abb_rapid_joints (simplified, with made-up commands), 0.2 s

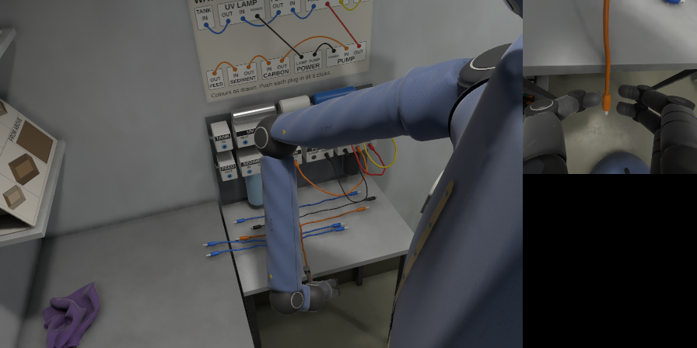R joints 65 17 -147 96 -76 -42 -16, 463 -384 679, 18 -64 -75, -88 -44 16, 22, tips 0 -23 159, 15 22 160, -15 22 160. Torso joints 933. Base. Camera 152 473 1883, 38 -70 -61, -91 -41 -9
MoveAbsJ [65.4,16.7,-147.1,95.8,-76.1,-41.8,-15.6], v10, fine, tool0;
g_MoveTo 22.2;
Set_thumb [0.0,-23.1,158.6];
Set_index [15.2,21.6,160.3];
Set_middle [-15.2,21.6,159.9];
Set_torso [932.9];
Set_base [0.0,0.0,0.0];

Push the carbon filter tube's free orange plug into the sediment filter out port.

g_MoveTo 22.5;
Set_index [15.2,22.0,160.5];
Set_middle [-15.2,21.3,160.0];
